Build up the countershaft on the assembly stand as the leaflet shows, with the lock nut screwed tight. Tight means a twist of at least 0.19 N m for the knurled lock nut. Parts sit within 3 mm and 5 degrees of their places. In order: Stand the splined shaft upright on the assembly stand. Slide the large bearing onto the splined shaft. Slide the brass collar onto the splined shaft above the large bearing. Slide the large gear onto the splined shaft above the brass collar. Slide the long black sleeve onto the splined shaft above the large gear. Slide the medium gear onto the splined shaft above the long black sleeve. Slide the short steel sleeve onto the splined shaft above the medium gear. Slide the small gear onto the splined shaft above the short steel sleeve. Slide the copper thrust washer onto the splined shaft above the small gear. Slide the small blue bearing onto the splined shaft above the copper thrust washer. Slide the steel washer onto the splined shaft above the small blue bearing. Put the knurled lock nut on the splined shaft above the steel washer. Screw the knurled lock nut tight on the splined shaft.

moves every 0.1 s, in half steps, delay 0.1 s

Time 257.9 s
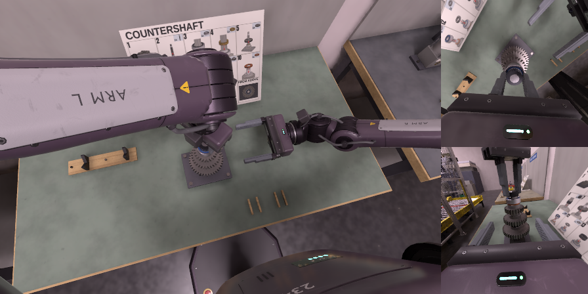C569 R517641311402508480480500598091e638583294 L494630306500600501578500437035e447520260

hold
L499498498500516500500
L499498498500536500500
L499498496500558500500e498506507
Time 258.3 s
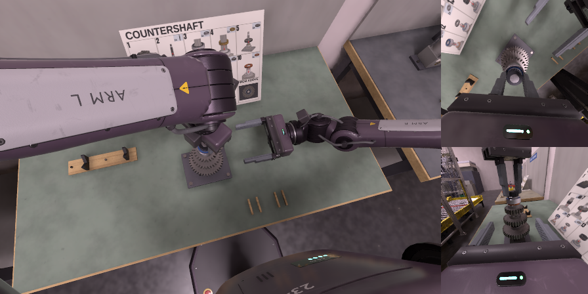C569 R517641311402508480480500598091e638583294 L494630307500600501569500427036e448519260

L501498496500576500500
L501500498500584500500e500506506
L501500496500586500500
L499498496500586500500e501502502
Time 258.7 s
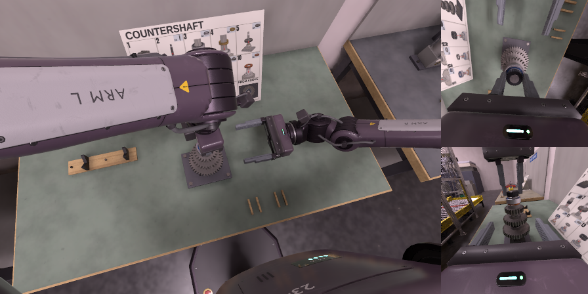C569 R517641311402508480480500598091e637583294 L494630307500600501515501401035e447520260

L498498494500586500500e497506505
L498498494500584500500
L499500496500586500500e505500503
L497498497500586500500e501504504
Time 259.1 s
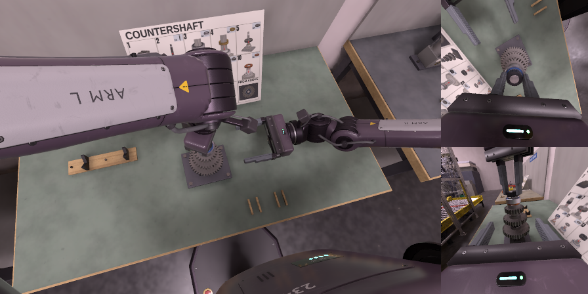C569 R517641311402508480480500598091e637583294 L494630306500600500452500412036e447520260

L497498497500582500500
L498498499500564500500
L498498499500544500500
L499498498500524500500
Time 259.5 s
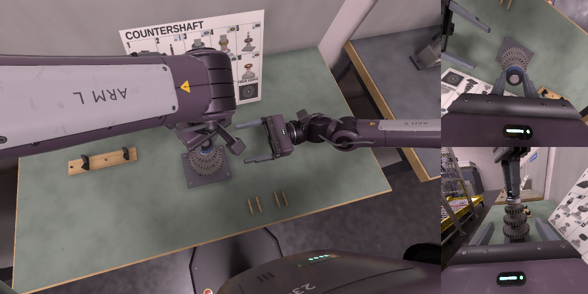C569 R517641311402508480480500598091e637583294 L494630306500600500417500444035e448518260

L499498496
hold
hold
L499498496502500499514
L499498496502500499512
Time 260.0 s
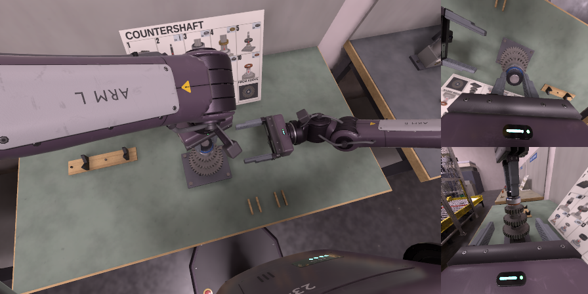C569 R517641311402508480480500598091e637583294 L494630306500600500415500447035e449518260

hold
hold
hold
hold
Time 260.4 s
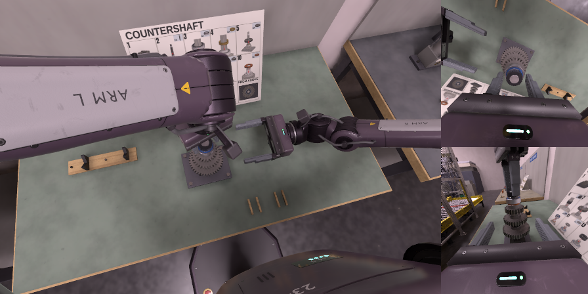C569 R517641311402508480480500598091e637583294 L494630306500600500415500448047e449518259

L498500499500492500500
L498500499500478500500
L499500496500452500500
L499500496500422500500
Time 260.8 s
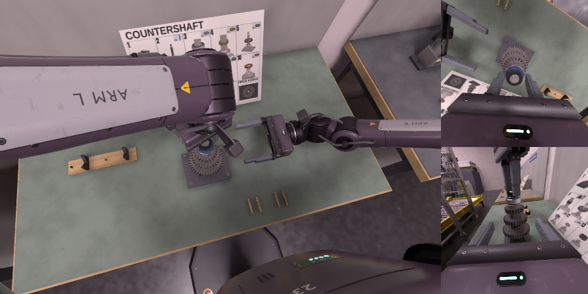C569 R517641311402508480480500598091e637583294 L494630306500600500422500437047e447519260

L499500498500406500500
L498500499500402500500
L498498499500400500500
L499498496500400500500e486520508
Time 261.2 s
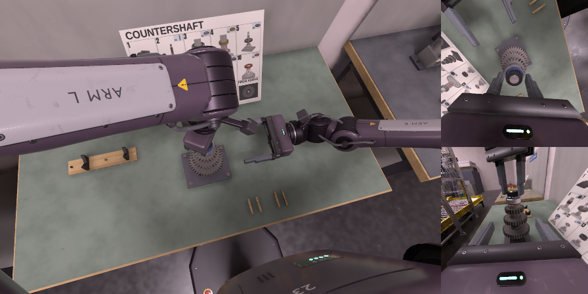C569 R517641311402508480480500598091e637583294 L494630307500600500482500402047e443525262

L499498496502400499500
L499498496502400499500
L499498496499400498500e490520507
L499498498500400500500
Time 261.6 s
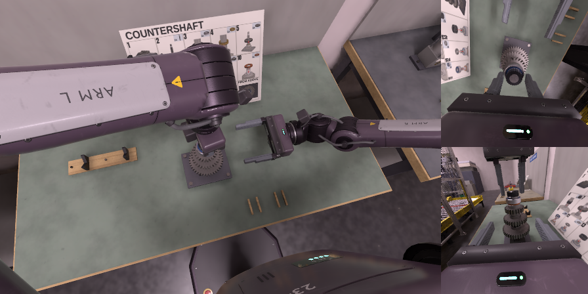C569 R517641311402508480480500598091e638583294 L494630306500600500556500417047e440529263

L499500496500400500500
L499500498500400500500
L499500498500400500500
L499500496500400500500e493518506
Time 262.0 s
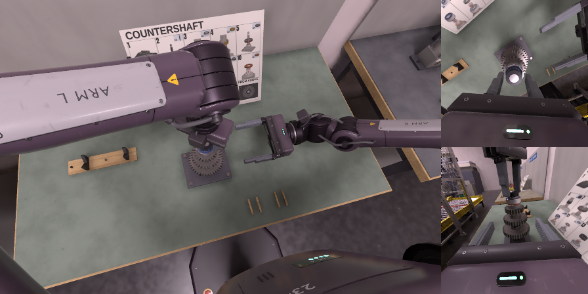C569 R517641311402508480480500598091e638583294 L494630306500600500598500480047e437534265

L499500496500400500500
L499498496500400500500
L497498497500400500500e497508503
L498500499500400500500e504494501
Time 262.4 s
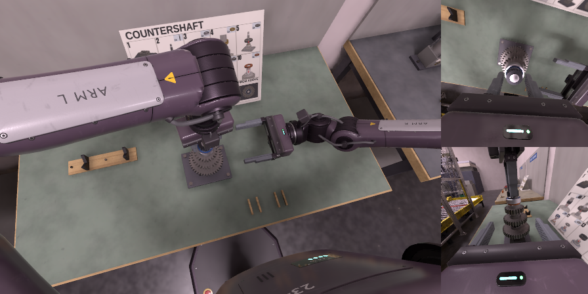C569 R517641311402508480480500598091e638583294 L494630306500600500584500554047e436537266

L499498498500400500500
L499498498500400500500e502498501
L497500497500400500500e504494501
L499498496500400500500
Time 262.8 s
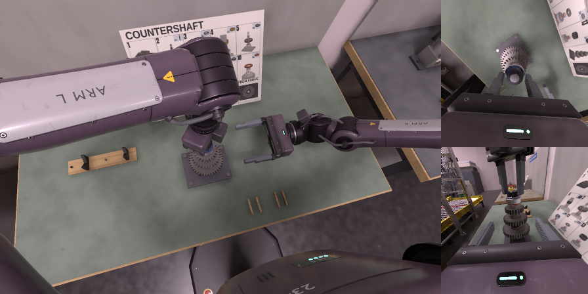C569 R517641311402508480480500598091e637583294 L494630306500600500523500597047e436536266

L501500496500400500500e503502503
L499500496500400500500e506494500
L499500496500400500500
L499500498500400500500e501502502
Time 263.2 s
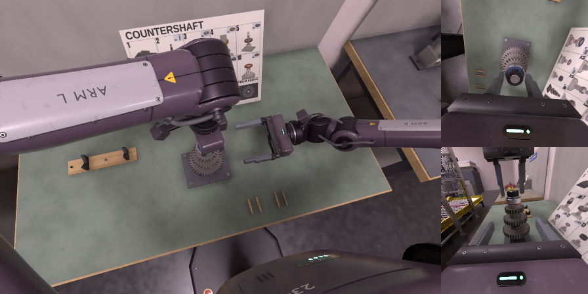C569 R517641311402508480480500598091e637583294 L494630306500600500449500586047e436537266

L498500499500400500500e504496501
L499498498500400500500
L499498496500414500500e495514506
L497498497500440500500
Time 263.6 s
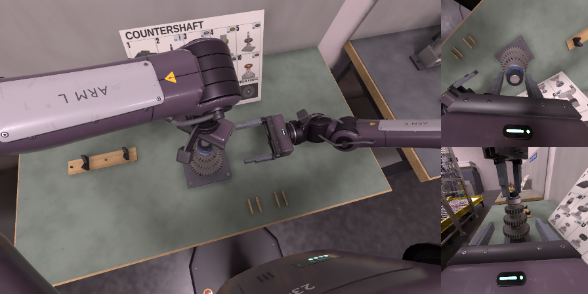C569 R517641311402508480480500598091e638583294 L494630306500600500404500527047e436538266

L497498497500466500500
hold
hold
hold
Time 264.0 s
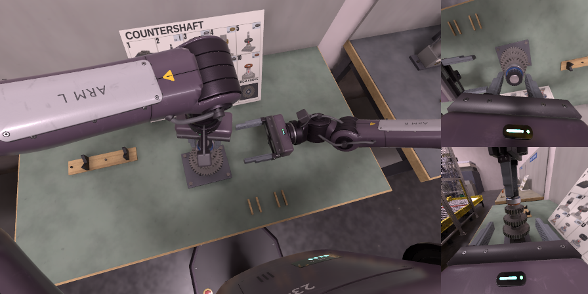C569 R517641311402508480480500598091e638583294 L494630306500600500400500506047e435539266

L499500498502500499493
hold
hold
L499498496500500500504
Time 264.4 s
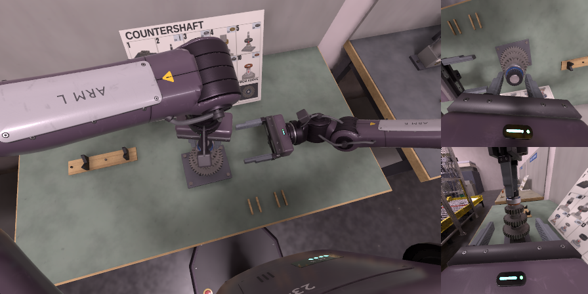C569 R517641311402508480480500598091e638583294 L494630306500600500400500506040e435539266

L499498496500500500493
hold
hold
L498500499500500500504
L499500498499500498504
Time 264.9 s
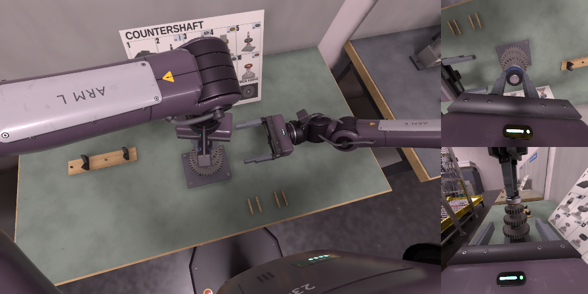C569 R517641311402508480480500598091e638583294 L494630306500600500400500506035e435539266

hold
hold
hold
hold
hold
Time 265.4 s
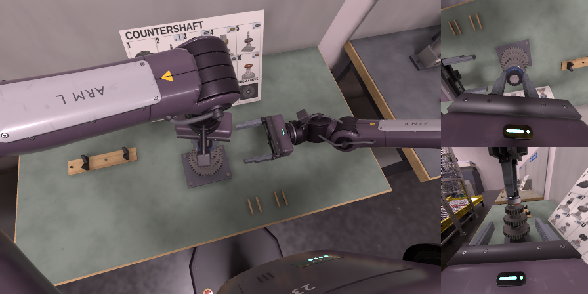C569 R517641311402508480480500598091e637583294 L494630306500600500400500506035e435539266

L499500496500508500500
L499500496500524500500
L499500496500542500500
L499498496500558500500e508486498
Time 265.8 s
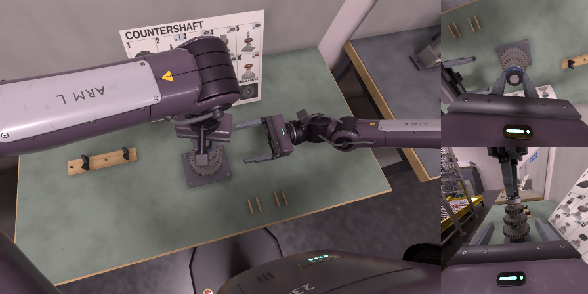C569 R517641311402508480480500598091e637583294 L494630306500600500402500517035e435538266

L499498496500566500500
L499498498502568499500
L499498498502560499500
L499498498500548500500e508488500
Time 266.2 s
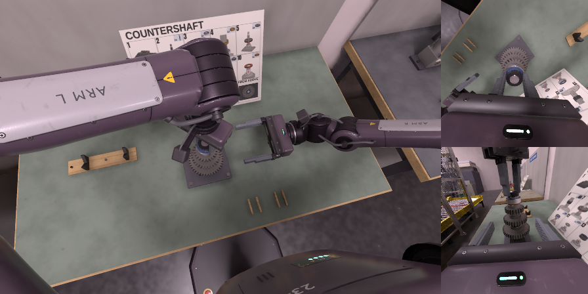C569 R517641311402508480480500598091e638583294 L494630306500600500420500560035e436536265

L499500496500532500500
L499500498500516500500
hold
hold
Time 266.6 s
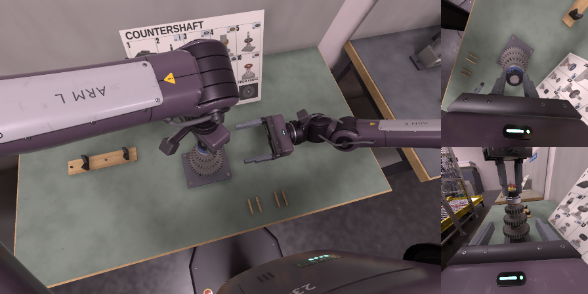C569 R517641311402508480480500598091e637583294 L494630306500600500433500574035e437534265

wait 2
L499500496500502500490
L499498496500504500500
L499498496500516500500
L499498496500530500500
L499498496500536500500
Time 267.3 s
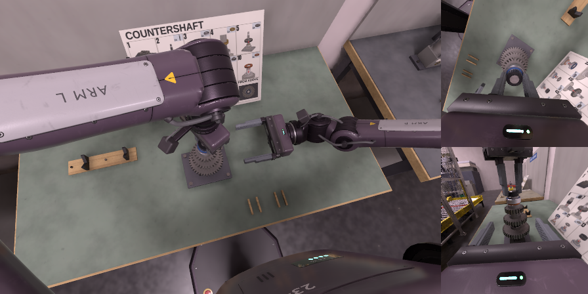C569 R517641311402508480480500598091e637583294 L494630306500600500439500579035e437534265

L499500496500536500500
L501500498502534499500
L501498496500534500500e508490498
L501498496500538500500
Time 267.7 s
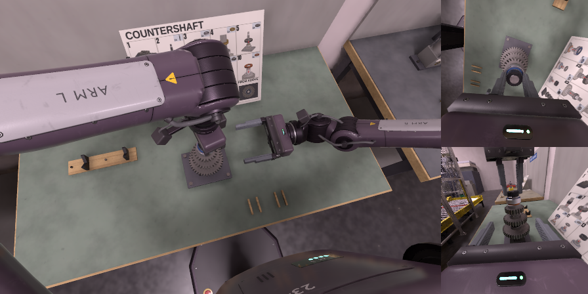C569 R517641311402508480480500598091e638583294 L494630306500600500460500592035e438532265

L501498498500536500500
L501498496500524500500
hold
hold
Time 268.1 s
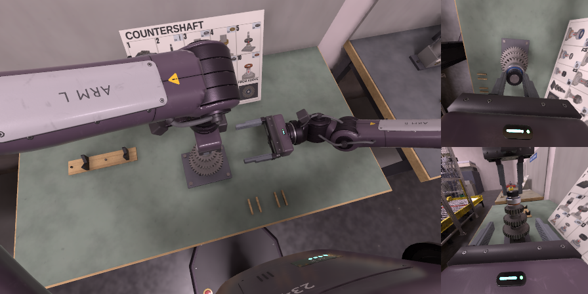C569 R517641311402508480480500598091e638583294 L494630306499600500478500598035e439531264

L499500496500504500525
hold
hold
hold
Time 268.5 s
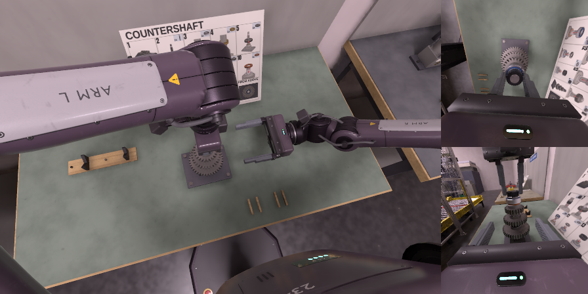C569 R517641311402508480480500598091e638583294 L494630306499600500480500598052e439532264

hold
hold
hold
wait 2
R503498497 L499488496
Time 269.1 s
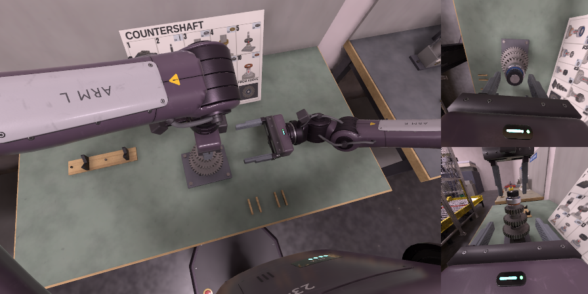C569 R517641311402508480480500598091e638583294 L494630306499600500480500598060e439531264

R506498498 L499478496
R510500499 L499468496
R513502501 L496460493500500500506
R513500501 L486456487
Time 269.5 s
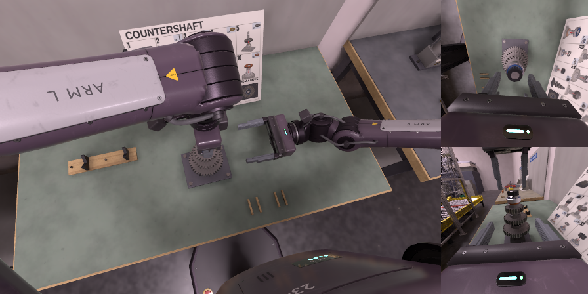C569 R520641312402508480480500598091e639582293 L494624306499600500480500598060e438529262

R513500501 L476458480e480480468
R513498501 L463470471
R515498500 L450482464500500500504
R515500502 L447486461
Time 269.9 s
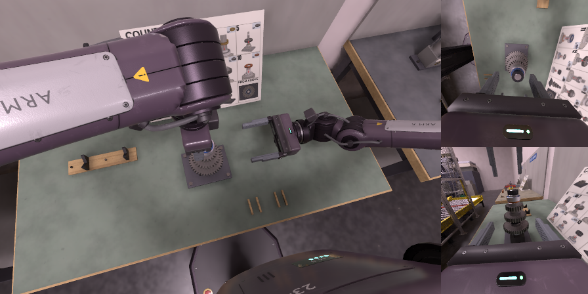C569 R523641312402508480480500598091e640582291 L486617300499600500480500598070e431526253

R515500502 L447486461499500498504
R515498500 L447486461e462502448
R515496500 L447486461500500500504
R515496500 L447488461e470502446
